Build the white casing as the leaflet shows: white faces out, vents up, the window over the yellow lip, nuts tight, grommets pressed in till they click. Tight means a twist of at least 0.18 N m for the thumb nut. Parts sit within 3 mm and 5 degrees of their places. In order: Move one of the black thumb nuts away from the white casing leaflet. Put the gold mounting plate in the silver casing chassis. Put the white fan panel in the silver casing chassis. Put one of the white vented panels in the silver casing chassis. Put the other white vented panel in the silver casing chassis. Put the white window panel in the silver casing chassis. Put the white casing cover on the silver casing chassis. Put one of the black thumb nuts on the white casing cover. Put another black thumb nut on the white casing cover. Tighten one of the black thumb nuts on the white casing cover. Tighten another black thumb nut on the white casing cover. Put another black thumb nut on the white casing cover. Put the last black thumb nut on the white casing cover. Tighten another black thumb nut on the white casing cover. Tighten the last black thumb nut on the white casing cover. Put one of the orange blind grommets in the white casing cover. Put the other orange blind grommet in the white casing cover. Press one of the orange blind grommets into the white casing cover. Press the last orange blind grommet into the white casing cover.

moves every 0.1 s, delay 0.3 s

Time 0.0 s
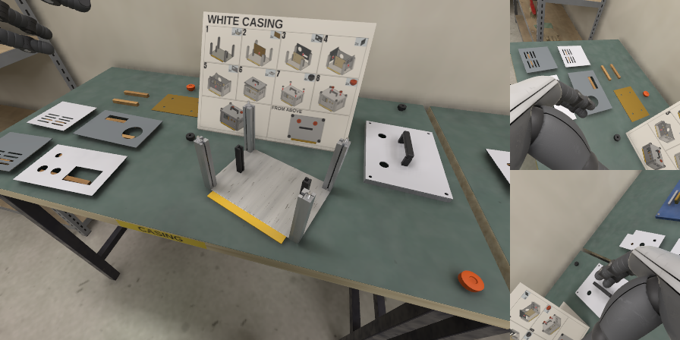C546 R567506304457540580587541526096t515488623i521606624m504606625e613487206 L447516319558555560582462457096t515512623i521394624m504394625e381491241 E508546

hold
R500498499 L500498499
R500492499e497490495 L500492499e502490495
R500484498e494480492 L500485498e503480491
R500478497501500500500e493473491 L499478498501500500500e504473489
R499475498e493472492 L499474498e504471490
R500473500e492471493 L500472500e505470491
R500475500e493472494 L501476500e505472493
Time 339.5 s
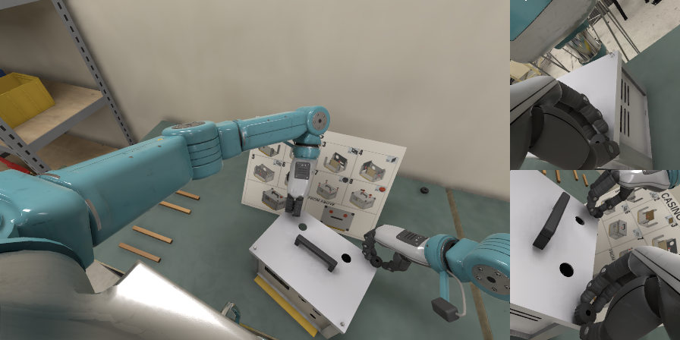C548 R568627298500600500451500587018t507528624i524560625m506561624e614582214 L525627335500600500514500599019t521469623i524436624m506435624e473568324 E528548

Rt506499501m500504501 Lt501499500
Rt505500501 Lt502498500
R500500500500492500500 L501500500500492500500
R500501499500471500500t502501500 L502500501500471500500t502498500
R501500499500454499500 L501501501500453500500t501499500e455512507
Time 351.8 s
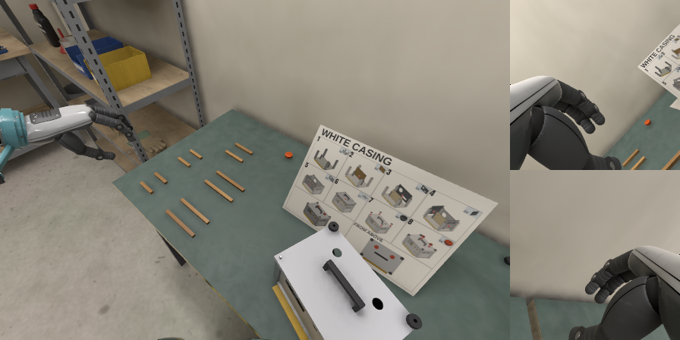C548 R669624302537593508591462518042t515519624i524576625m506575625e633529253 L420579333536587534436550442041t515481624i524425625m506425625e367554236 E492548

hold
hold
hold
hold
hold
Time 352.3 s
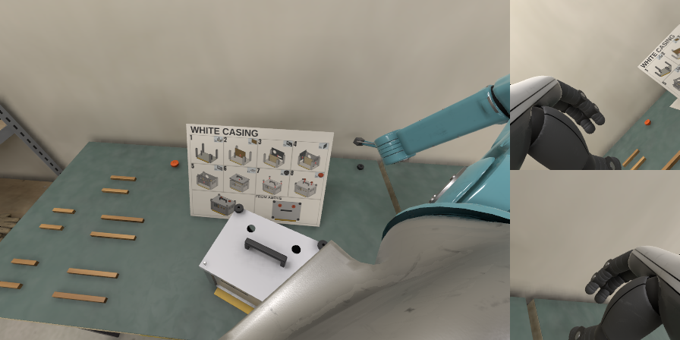C548 R607624379528593526568462563042t515519624i524576625m506575625e602529319 L378578276513587548476550417041t515481624i524425625m506425625e383554166 E461548

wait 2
R498508507498500502500
R496517515496500504500
R494526521494499506500
R492530526493499507500
R491533528493499508500
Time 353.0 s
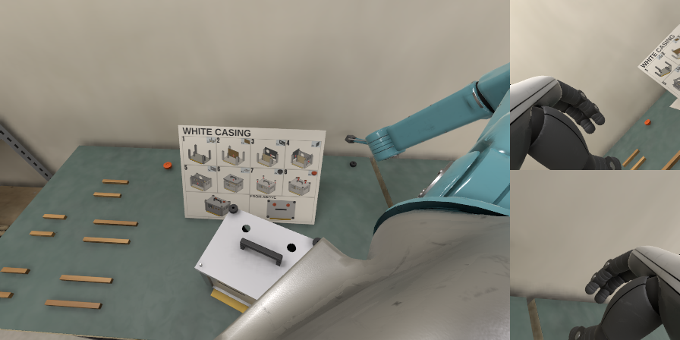C548 R604625382526593525567463564042t515519624i524576625m506575625e600530321 L377578274513587548477550416041t515481624i524425625m506425625e385554164 E460548

R491533529493500508500
R492531527494500507500
R493528524494499506500
R494521518496499505500
R496514512498499503500
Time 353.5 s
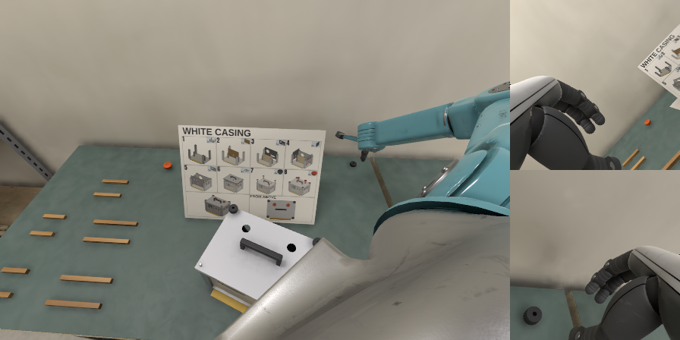C548 R600641395514598513571481568042t515519624i524576625m506575625e599550322 L377578274513587548477550416041t515481624i524425625m506425625e384554164 E460548

R498507506499500501500
hold
hold
hold
hold
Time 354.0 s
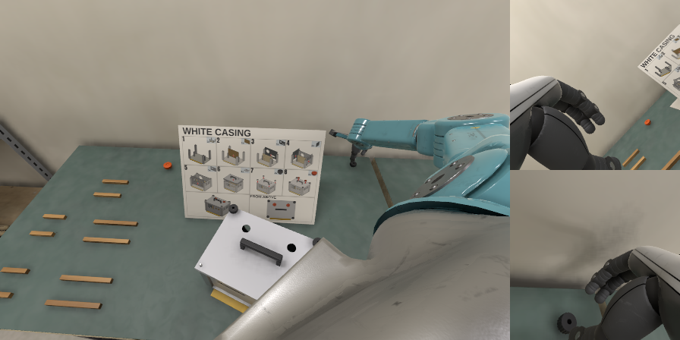C548 R597651403507600506571491570042t515519624i524576625m506575625e591565323 L377578274513587548477550416041t515481624i524425625m506425625e385554164 E460548

hold
R501500500
hold
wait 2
R500509500
R501518500
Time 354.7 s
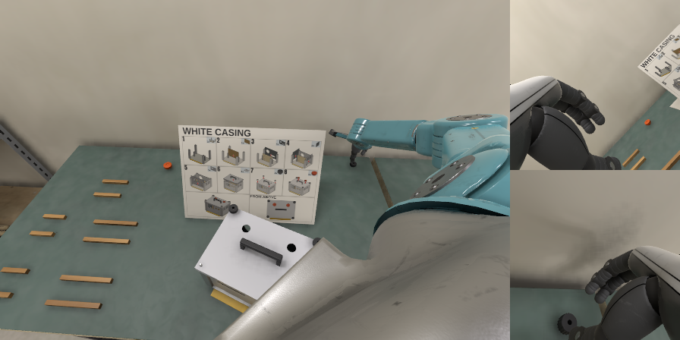C548 R597651403507600506571491570042t515519624i524576625m506575625e591565323 L377578274513587548477550416041t515481624i524425625m506425625e384554164 E460548

R500520500500499500500
R500517501t500502500i500498500m500498500
R500514500t500504500i499499501
R500511499t500512498i499496500m500495499
R500506500t500501500i499500500m500499500
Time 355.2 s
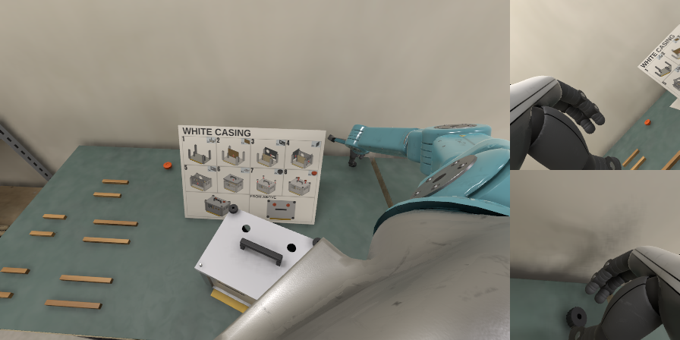C548 R597657403507600506571491570042t515519624i524576625m506575625e588569323 L377578274513587548477550416041t515481624i524425625m506425625e384554164 E460548

R500503500t500497500i500499500
hold
R500500500
Rt500501500i500498500m500498500
Rt500508500i500492500m500492500
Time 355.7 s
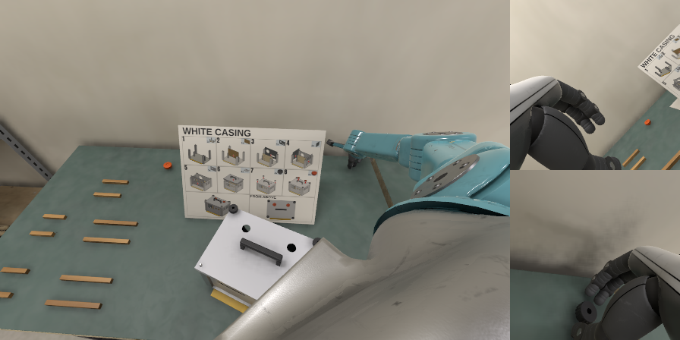C548 R597661403507600506571491570036t515522624i523573625m506572625e585574323 L377578274513587548477550416041t515481624i524425625m506425625e384554164 E460548

Rt500511500i500489500m500490500
Rt500509499i500495499m500496499
Rt500499500i500499500m500499500
Rt500504499i500496499m500497499
Rt502521493i499487497m499488496
Rt504536484i497480493m499481492
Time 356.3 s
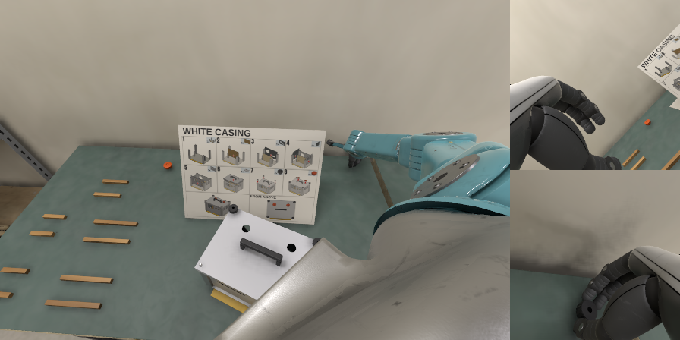C548 R597661403507600506571491570020t515529624i524564625m506565625e585574323 L377578274513587548477550416041t515481624i524425625m506425625e384554164 E460548

Rt505539480i497480492m499480490
Rt504537482m499481491
Rt504533485i497483493m500483492
Rt503529488i496485495m501484493
Rt502523491i497489496m501487495
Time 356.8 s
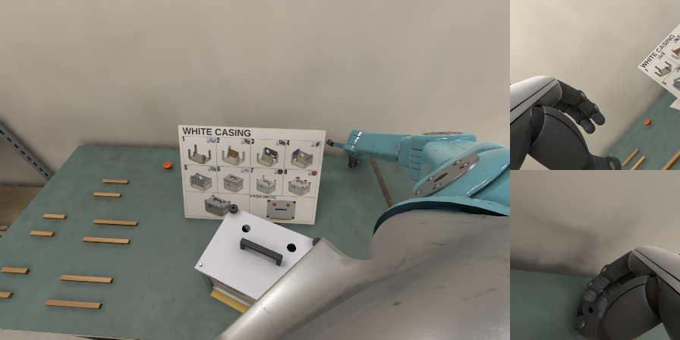C548 R597661403507600506571491570015t516532623i524561625m506563624e585574323 L377578274513587548477550416041t515481624i524425625m506425625e384554164 E460548

R500498500t501518494i498492497m499490496
R500486500t500513496i499494498m499492497
R500472500t500511497i499495498m500493497
R497458499t500510498i499496499m501494498
R491451498501500499500t500511497m501493497
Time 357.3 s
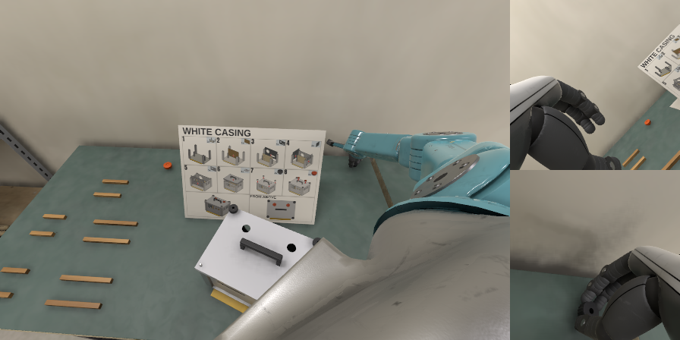C548 R597661403507600506571491570015t516532623i524561625m506563625e585573323 L377578274513587548477550416041t515481624i524425625m506425625e384554164 E460548

R482450496503500498500t501515495i499494498m500491496
R473452494504499497500m500492497
R469454493504499496500t501514496
R467456493504499495500t501515495m500491496
R466456493504499495500t501516495
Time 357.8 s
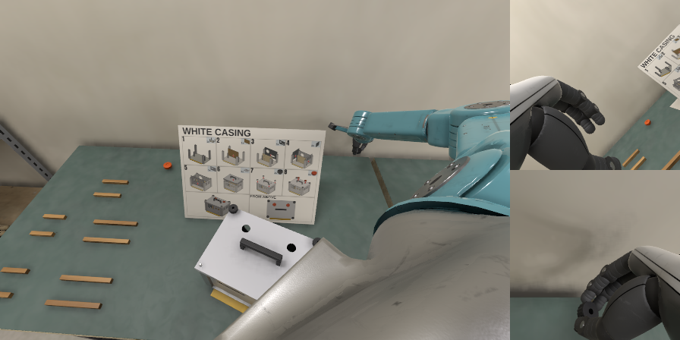C548 R593640403508599509570488570016t515531624i524561625m506563625e595557323 L377578274513587548477550416041t515481624i524425625m506425625e384554164 E460548

R466456493505499495500
R467458493505499495500t501517494i498493498
R470462494504500496500m499490496
R476470496503500497500
R484479497502500498500
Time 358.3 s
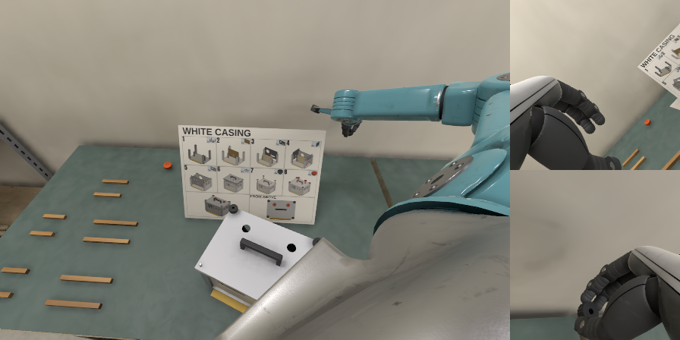C548 R577616399517597518567476570016t515531624i524560625m507563625e598546323 L377578274513587548477550416041t515481624i524425625m506425625e384554164 E460548

R492490498
hold
hold
hold
hold
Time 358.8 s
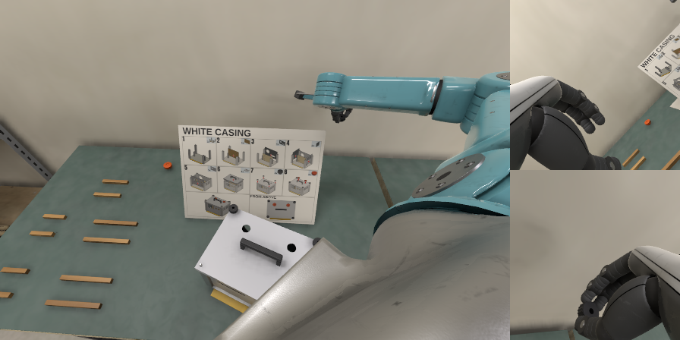C548 R566602397521595523566469569016t516532623i524561625m506563625e596548325 L377578274513587548477550416041t515481624i524425625m506425625e385554164 E460548

hold
B500501497
B500501492
B499502487
B499504482
R500500500 B498505477
B498505471
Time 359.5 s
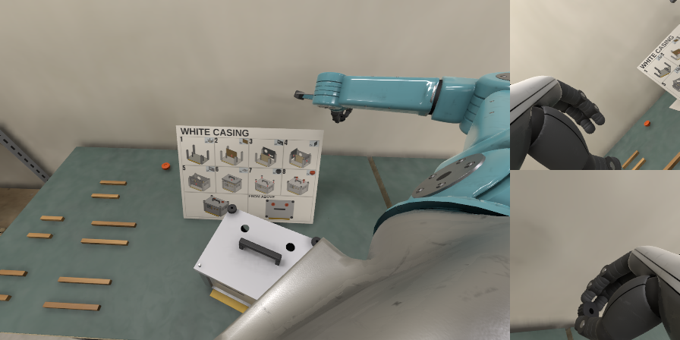C548 R566602397522595523566469569016t516532623i524561625m506563625e596548325 L377578274513587548477550416041t515481624i524425625m506425625e385554163 E460548

B498506466
B498508461
B498509457
B498509452
B497510448
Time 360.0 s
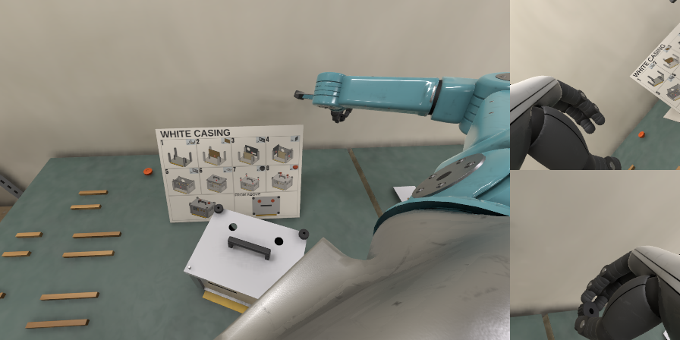C548 R566602397521595523566469569016t516532623i524561625m506563625e595548326 L377578274513587548477550416041t515481624i524425625m506425625e385554162 E460548

B497511444
B497511440
B497512436
B497513432
B496514429
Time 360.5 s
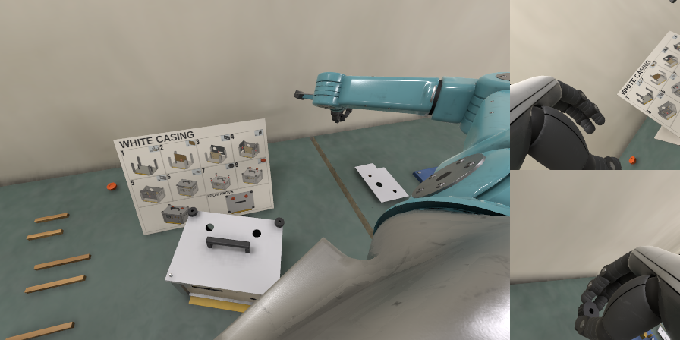C548 R566602397521595523566469569016t516532623i524561625m506563625e594548327 L377578274513587548477550416041t515481624i524425625m506425625e386554162 E460548

B496514426
B496515424
R500500500500500499500 B497515421
Rt500517495 B497516419
B496516417
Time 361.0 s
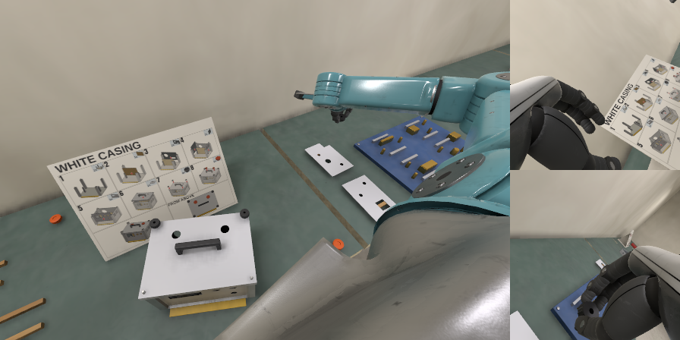C548 R566602397521595523566469569016t516532623i524561625m506563625e593548328 L377578274513587548477550416041t515481624i524425625m506425625e387554161 E460548

B496516416
B496516415
Rt500515495 B496517415
B496517414
Rt500514495i499494498m501491496 B496517414
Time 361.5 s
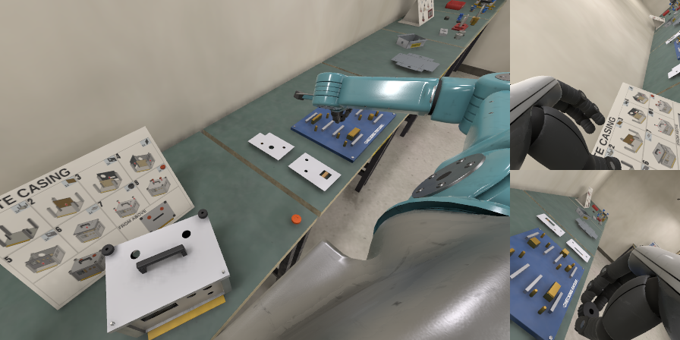C548 R566602397522595523565468569016t515531624i524561625m506563625e593548329 L377578274513587548477550416041t515481624i524425625m506425625e387554161 E460548

Rt500513496m501492497 B496516414
Ri499495499 B496516415
Rt501515495i499495498 B496516416
B496516417
B496516419
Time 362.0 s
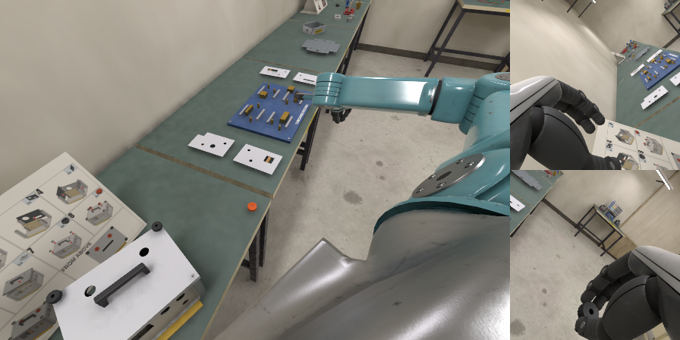C548 R566602397522595523565468569016t514531624i524560625m507563625e593548328 L377578274513587548477550416041t515481624i524425625m506425625e387554161 E460548

Rm499491496 B496516421
Rt501517495i498493498m499490496 B497515423
Rt501518494m499489495 B497514425
B496514428
B496513431
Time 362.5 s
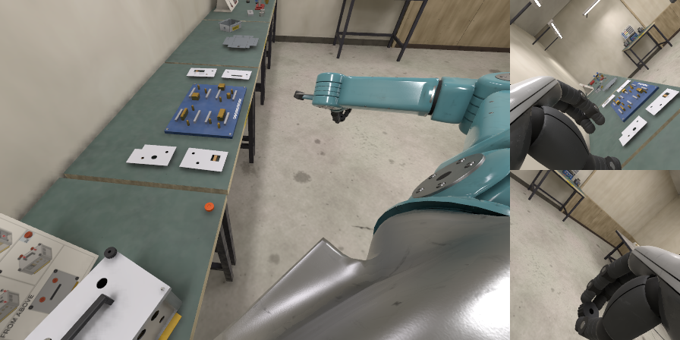C548 R566602397522595523565468569016t515531624i524561625m506564625e593548328 L377578274513587548477550416041t515481624i524425625m506425625e387554161 E460548

B497512435
B497512439
R499500501500500500500 B497511442
B497510446
B498509451
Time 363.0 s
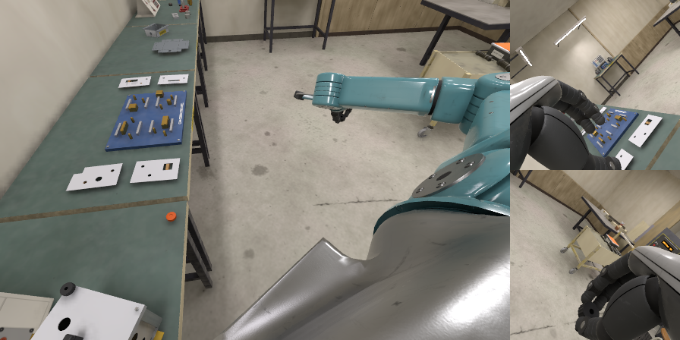C548 R566602397522595523565468569016t515531624i523561625m506563625e594548328 L377578274513587548477550416041t515481624i524425625m506425625e386554162 E460548

B498509456
B498508460
B498507464
Rt502517495 B498506470
B498505475
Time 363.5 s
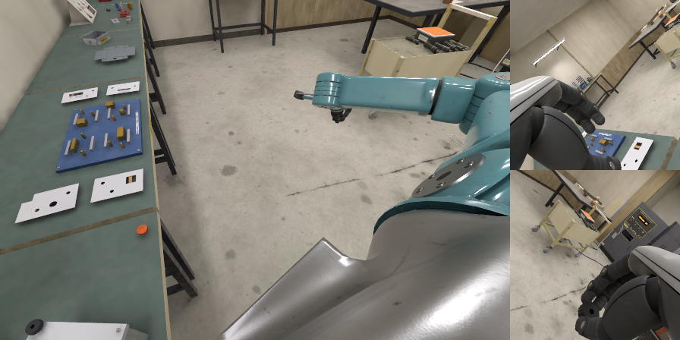C548 R566602397522595523565469569016t515531624i523561625m506563625e595548326 L377578274513587548477550416041t515481624i524425625m506425625e386554162 E460548

B499503480
B499502485
Rt501516495i499494498m500491497 B500502491
hold
Rt501515495
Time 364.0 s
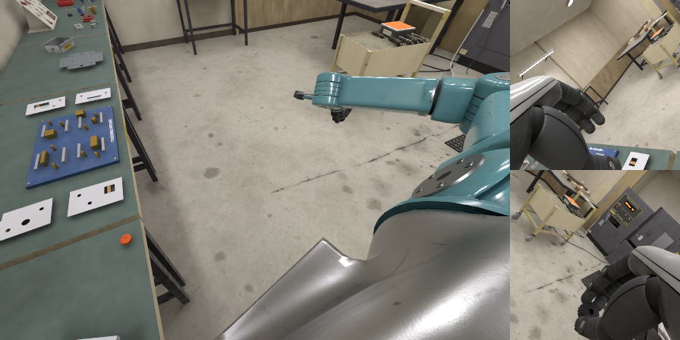C548 R566602397522595523565468569016t515531624i523561625m506563625e596548325 L377578274513587548477550416041t515481624i524425625m506425625e385554163 E460548

R500500500
Rt501514495i499495498
hold
hold
Rt501517495i499493498m500490496
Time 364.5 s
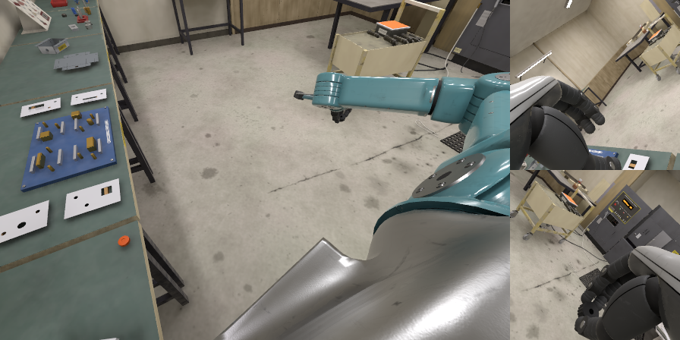C548 R566602397522595523565468569016t515531624i523561625m506563625e596548325 L377578274513587548477550416041t515481624i524425625m506425625e385554164 E460548

Rt501518494i499492498m500489495
Rt501519494
Rt501518494
hold
R500502500t501517495i498494498m499490496 L500502500e500505502
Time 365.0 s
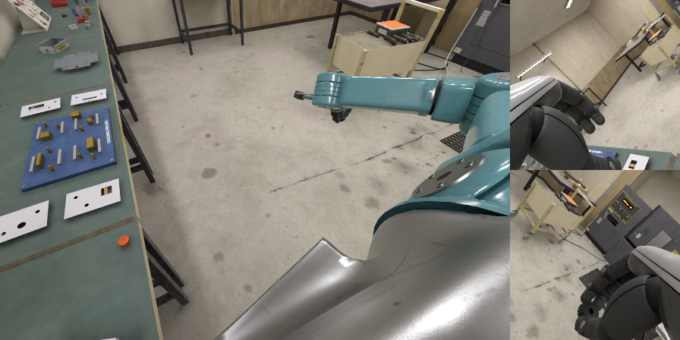C548 R566602397522595523565468569016t515531624i524560625m507563625e596548325 L377578274513587548477550416041t515481624i524425625m506425625e384554164 E460548

R500508500t501516495e500509500 L500508500e501517502
R500517500t501515495e500518500 L500517500e502531503
R499524500i499495498m500491496e499523501 L500524501e503539504
R499527501e499524501 L500528501e504541504
R500524501e499522501 L500525500e503537504
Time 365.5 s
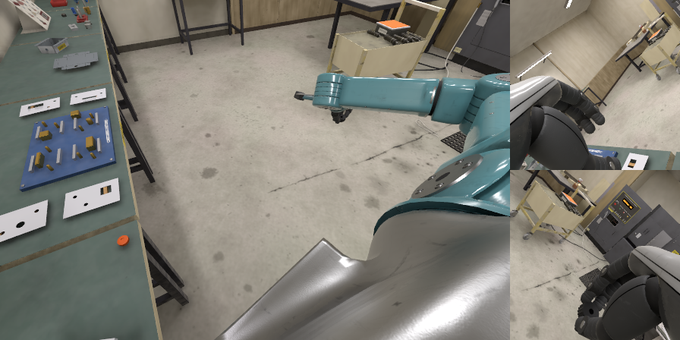C548 R566602397522595523565468569016t515531624i523560625m506563625e596547325 L377579274512587548477550416041t515481624i524425625m506425625e385555164 E460548

R500522500t501516495i499494498m500490496e500519501 L500522500e502534504
R500520499t501517495i499493498e500517501 L500519500e502534504
R500516499t501518494m500489496e501513502 L501516500e502534505
R500508500t501517494e501506501 L500508499e502528506
Rm500490496 Le501515504
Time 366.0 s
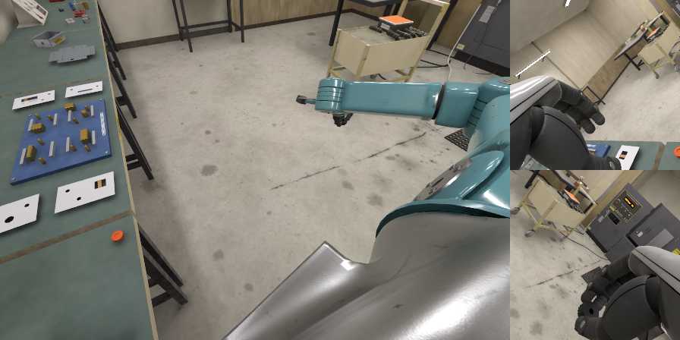C548 R568604395522595523565468569016t515531624i524561625m506563625e597548323 L379581272513587548477550416041t515481624i524425625m506425625e388564164 E460548

Rt501516495i498494498
hold
Rt501515495
hold
E510499
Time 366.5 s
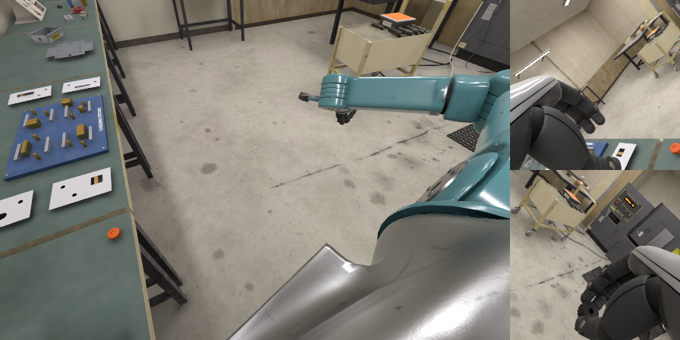C548 R569601394522595523565468569016t515531624i524561625m507563625e599546323 L380578271512587548477550416041t515481624i524425625m506425625e390569165 E460548

E531499
E561499
E593498
E621497
E641497
E652497
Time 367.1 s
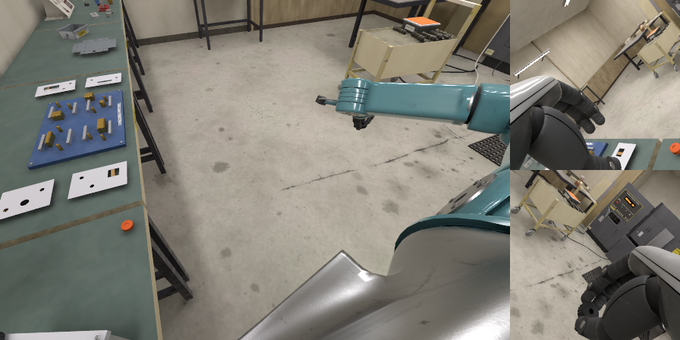C548 R586602385524595520572468561016t515531624i523561625m507563625e608546311 L385578284518587547468550419041t515481624i524425625m506425625e383569177 E466548

E653497
E644497
R500500499 E626497
E600498
E566499
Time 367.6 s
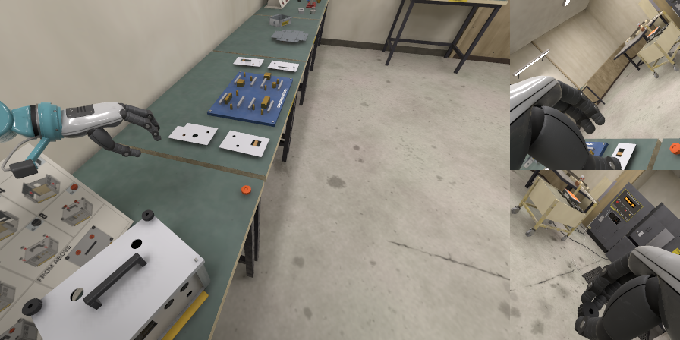C547 R668602287532595499595468497016t515531624i523561625m507563625e635546217 L451578347544587523422550462041t515481624i524425625m506425625e378570269 E509547

hold
hold
hold
hold
hold
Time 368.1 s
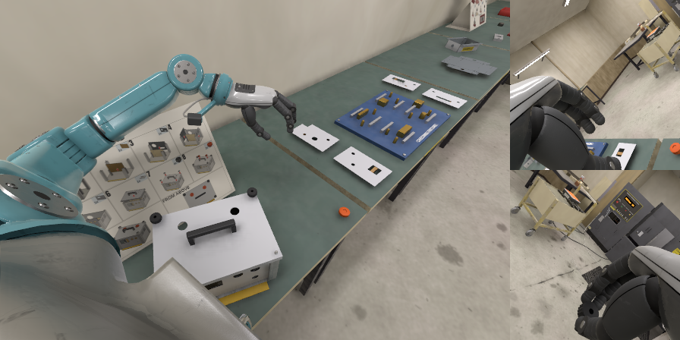C546 R675602197527595484581468451016t515531624i523561625m507563625e611546153 L515579356550587498413550505041t515481624i524425625m506425625e413570323 E538547

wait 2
R497500509500495499500 L493498506499497502500
R493499519500490498500 L484495513498493504500
R490498526501485498500 L476493519497490505500
R488498531501482497500 L472491522497488506500
R487498533501481497500 L470491524496487507500
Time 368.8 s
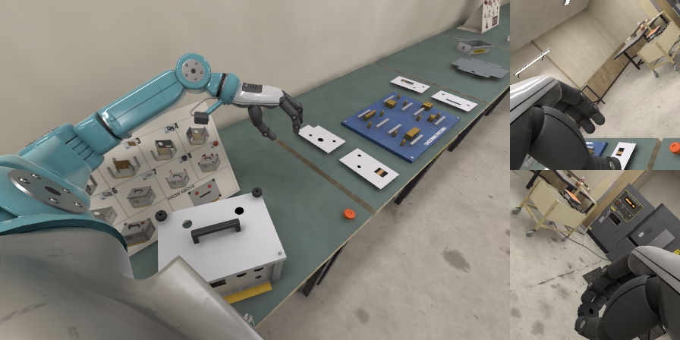C546 R674602195528595484581468452016t515531624i523561625m507563625e610546151 L515578356549587498413549504041t515481624i524425625m506425625e414569325 E539547

R488499534501481497500t502515495i499495498 L470491525496487507500
R488499534501481497500 L470491525496487507500
R488499534501481497500 L470491525496487507500
R488498534501481497500t502516495i499494498m499489495 L470491524497487507500
R488498534501481497500t502518494i499493498m499488495 L470491524497487507500
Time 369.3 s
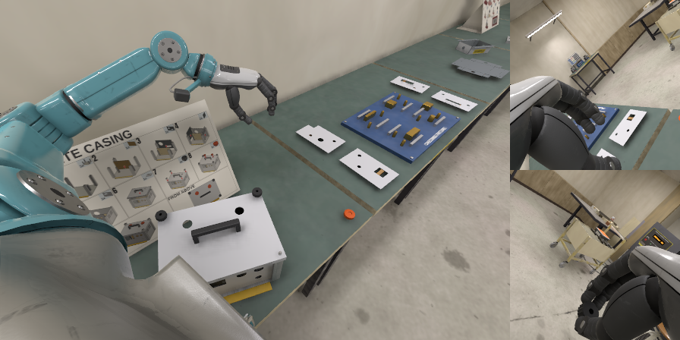C546 R668601212536593495591464478016t515531624i523561625m507563625e610547151 L501574368539592501410539483041t515481624i524425625m506425625e405557323 E539547

R488497533501480497500 L470490525496487507500
R488498533501480497500t501519494i499492498 L470491525496487507500
R488498534501481497500 L470491525497487507500
R489498534501481497500t500518494i498493498 L471491525497487507500
R489498534501481497500 L471491525496487507500
